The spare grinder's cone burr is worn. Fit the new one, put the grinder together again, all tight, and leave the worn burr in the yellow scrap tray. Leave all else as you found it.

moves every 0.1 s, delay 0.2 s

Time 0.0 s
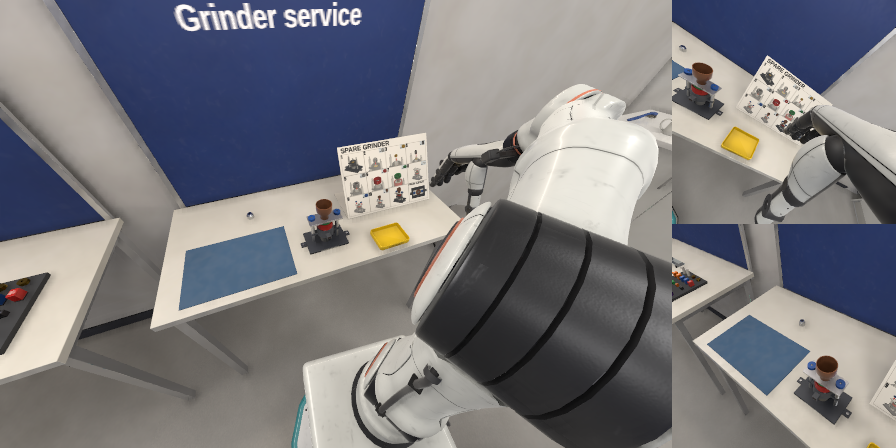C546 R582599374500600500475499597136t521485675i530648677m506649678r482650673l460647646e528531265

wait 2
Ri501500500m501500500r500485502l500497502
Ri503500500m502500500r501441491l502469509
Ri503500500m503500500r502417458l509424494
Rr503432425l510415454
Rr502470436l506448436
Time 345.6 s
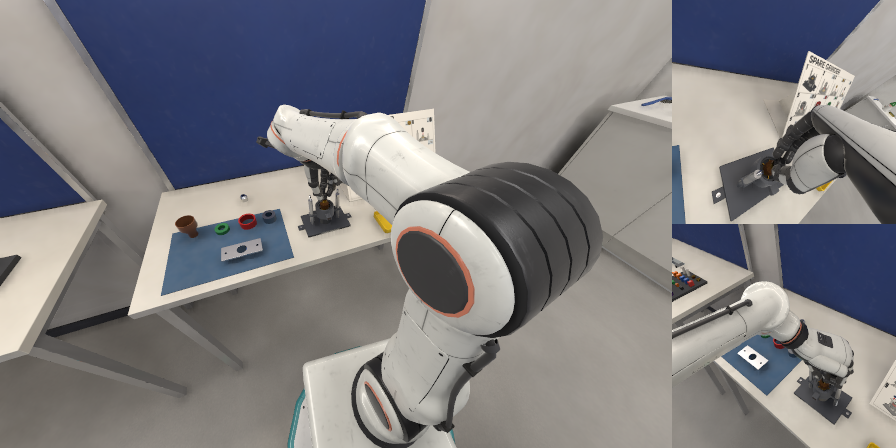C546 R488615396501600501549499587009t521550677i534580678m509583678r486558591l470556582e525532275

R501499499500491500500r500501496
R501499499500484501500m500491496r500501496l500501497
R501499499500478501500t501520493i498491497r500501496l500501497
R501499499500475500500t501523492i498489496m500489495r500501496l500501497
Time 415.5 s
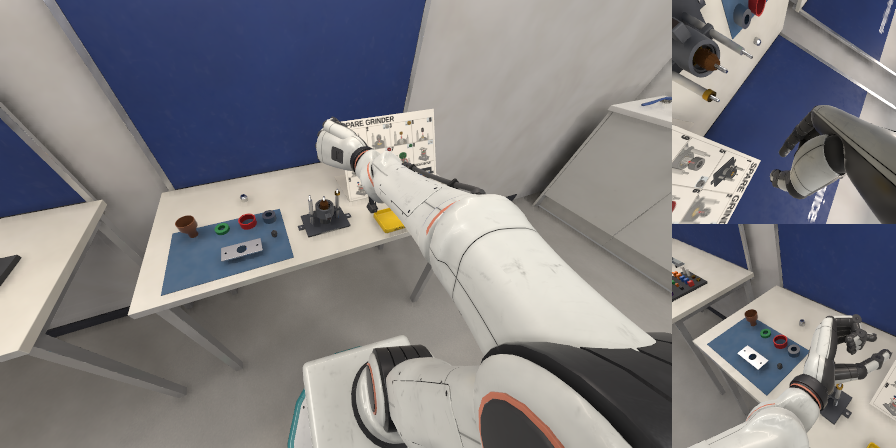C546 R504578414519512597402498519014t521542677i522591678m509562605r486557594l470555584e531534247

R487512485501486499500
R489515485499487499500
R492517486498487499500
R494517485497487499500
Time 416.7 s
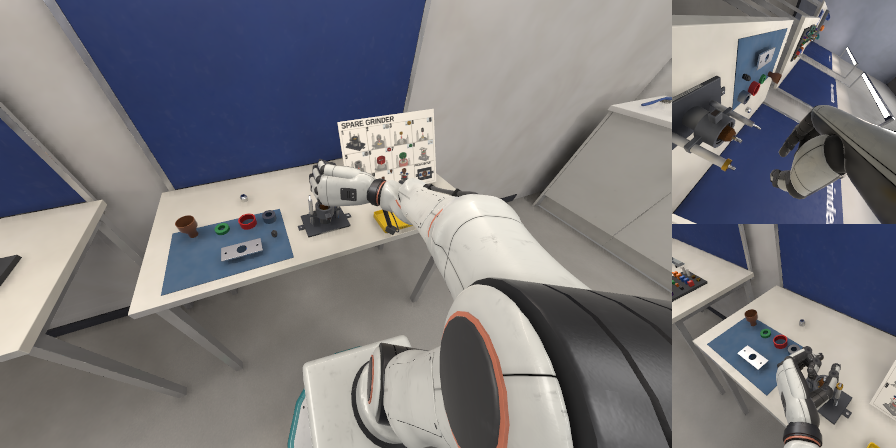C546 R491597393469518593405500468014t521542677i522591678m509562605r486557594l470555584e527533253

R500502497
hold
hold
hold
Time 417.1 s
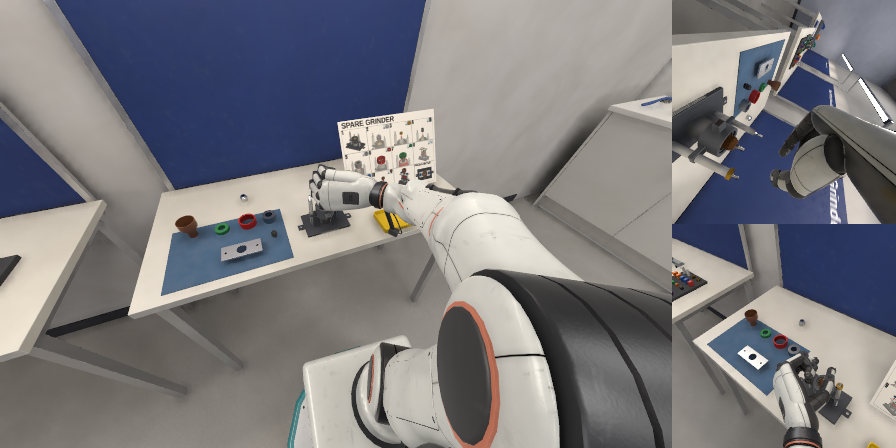C546 R491599391465521591407500465014t521542677i522591678m509562605r486557594l470555584e527533254

hold
hold
R500500501
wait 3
R501503499
R501508499
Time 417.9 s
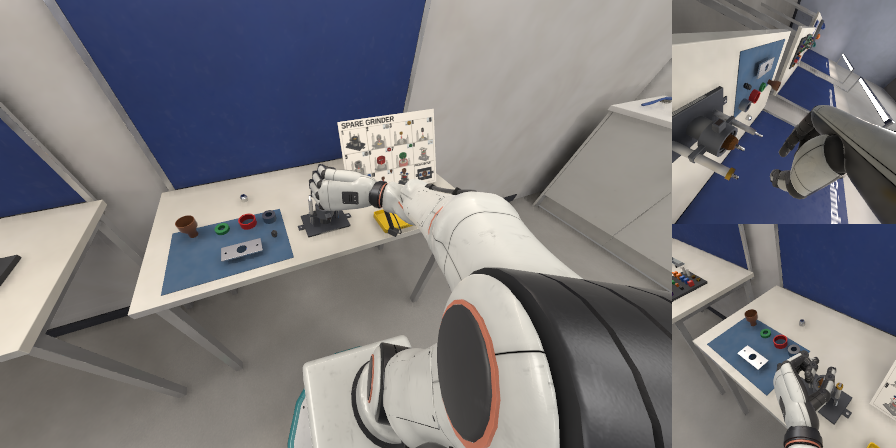C546 R491599391466521591406500465014t521542677i522591678m509562605r486557594l470555584e527533254

R500513500
R500516501
R500518500
R500520500
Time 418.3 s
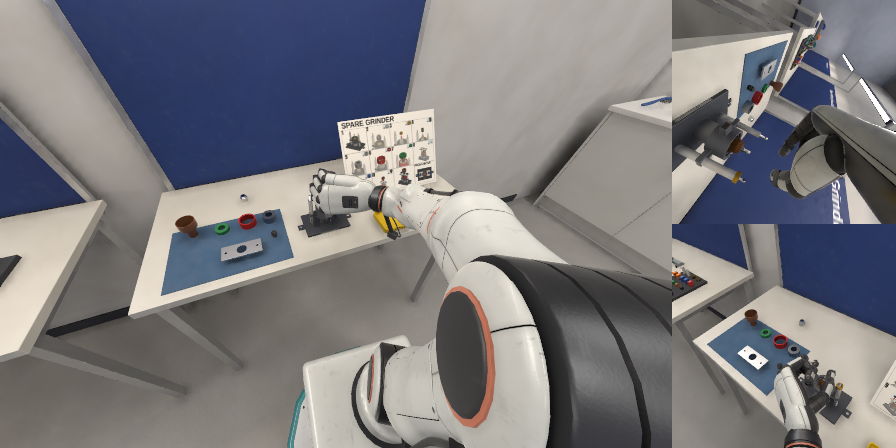C546 R491603391465521591406500465014t521542677i522591678m509562605r486557594l470555584e527533256

R500520500
R500521500
R500520500
R500520501
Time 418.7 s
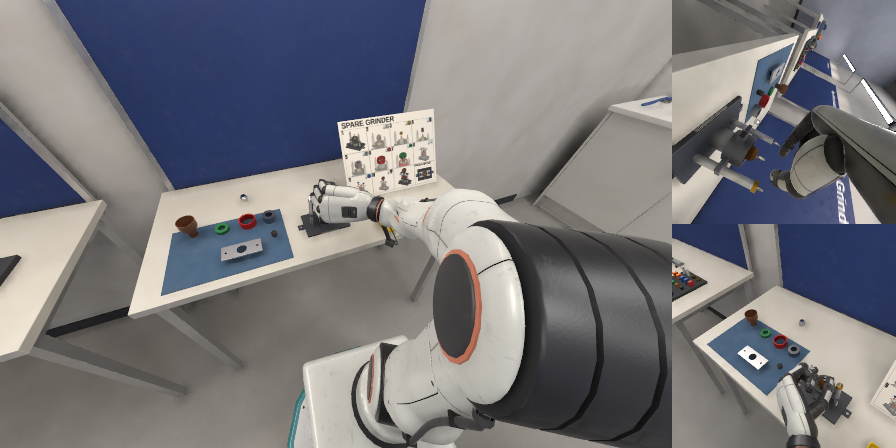C546 R490611391465521591406500465014t521542677i522591678m509562605r486557594l470555584e528532262

R500519502
R500516502
R500511502
R500506501
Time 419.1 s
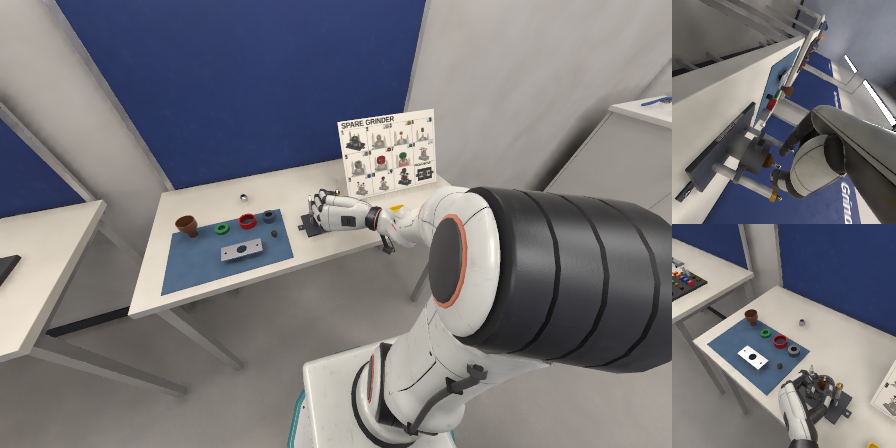C546 R490620392466521592406500465014t521542677i522591678m509562605r486557594l470555584e530532270

R500502500
hold
R500500500
hold
hold
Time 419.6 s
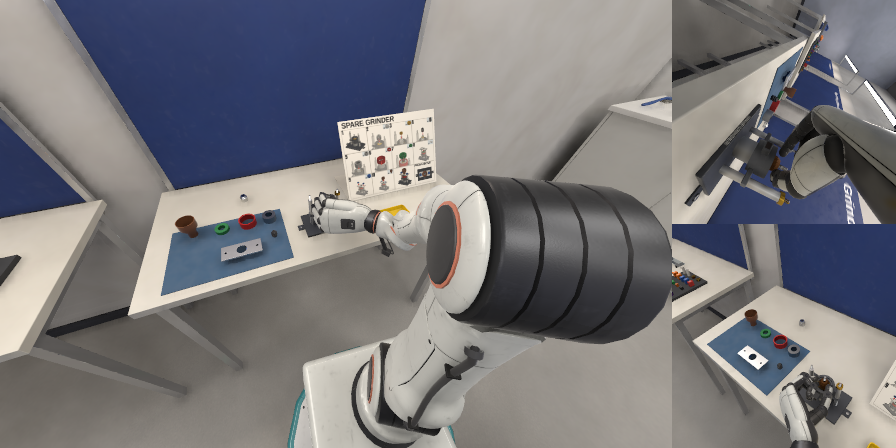C546 R490623392466521591406500465014t521542677i522591678m509562605r486557594l470555584e530532273

R500500500
R500500501
R500500502
R500501502
R499502502
R499502502
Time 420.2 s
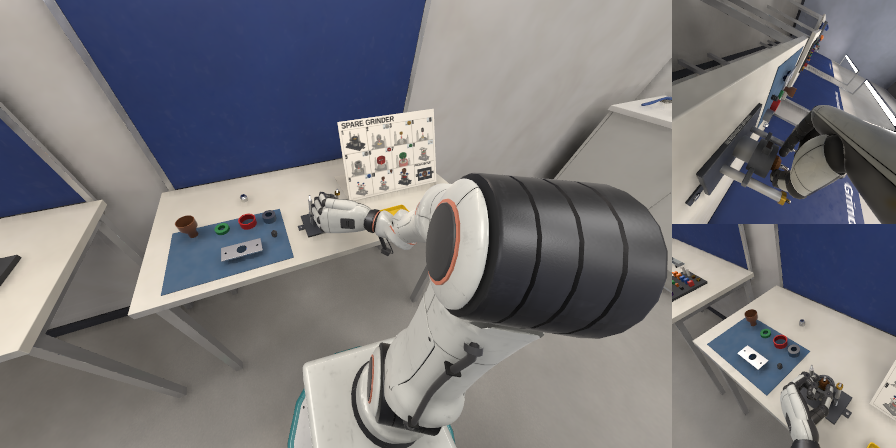C546 R490624393466521591406500465014t521542677i522591678m509562605r486557594l470555584e531532274

R500502502
R500502501
R500502500
hold
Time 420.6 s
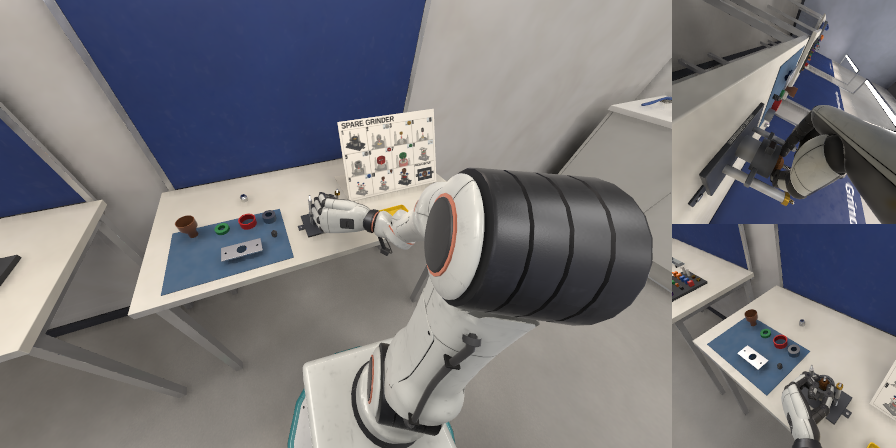C546 R490625394466521591406500465014t521542677i522591678m509562605r486557594l470555584e531532276

R500501500
Ri499501500
Rt501500500
hold
Rt501501500i500497500
Ri501495500
Ri501494500
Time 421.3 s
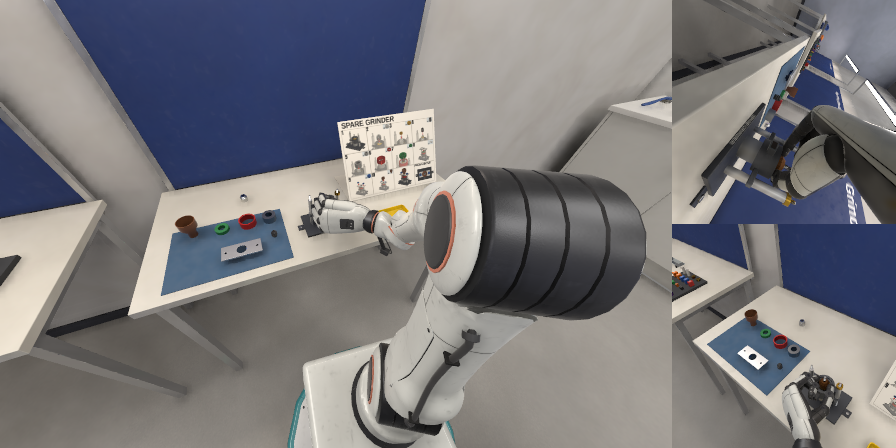C546 R490625394466521591406500465014t520541677i521591678m509562605r486557594l470555584e531532277

Rt501502500i500498500
Rt502508498i501494498m499500499r500500499l500501499
Rt502514496i502489496m500499495r500500496l501501497
Rt502517495i502485495r500500496l501501496
Rm500500495r500500496l501501496
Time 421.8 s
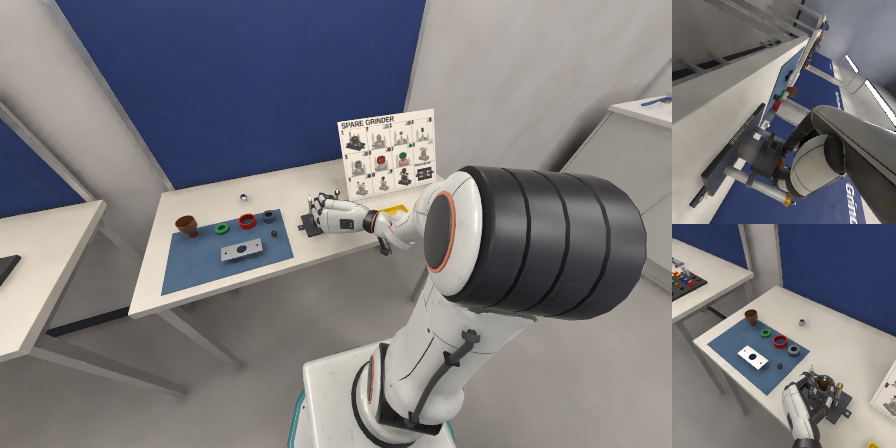C546 R490625394466521591406500465011t520542677i522588678m509562604r486557593l470556584e531532277

R500499499m500500495r500500496l501501496
Rr500500496
R500497500t502513497i502488497m500500496r500501496l500501497
R500496500t502508498i501492498m500500496r500501496l500500497
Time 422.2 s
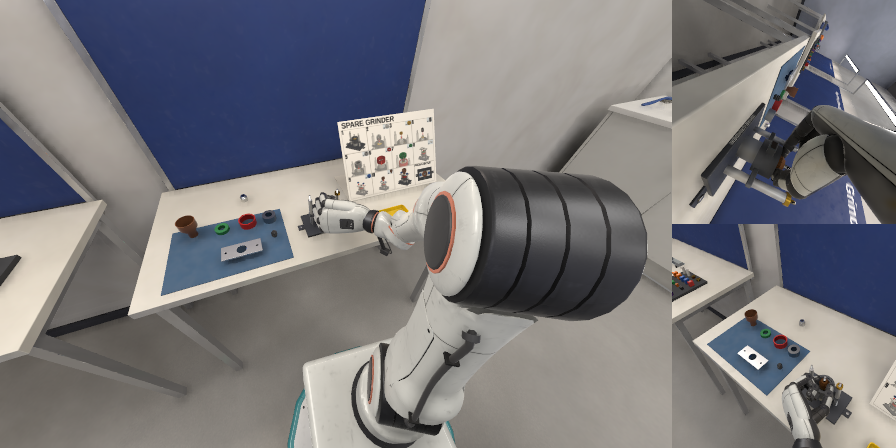C546 R490625394466521591406500465010t520543676i522588678m509562597r486557588l470557578e531532276

R500495500t501507499i501494499m500500496r500501496l500501497
R500495500i501494498m500500496r499501496l500501497
R500495500m500501497
R500495500r499502498l500501499
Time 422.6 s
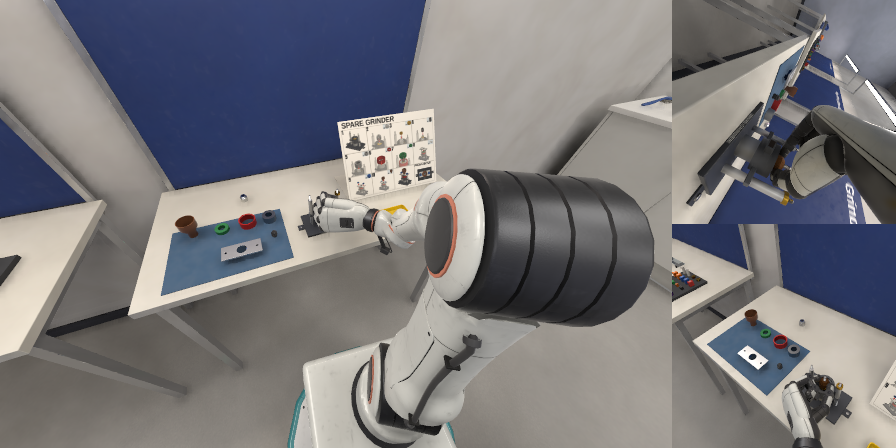C546 R489624394466521591406500465011t521543677i522588678m510562593r486558583l470558575e531532275

hold
R501498499
hold
hold
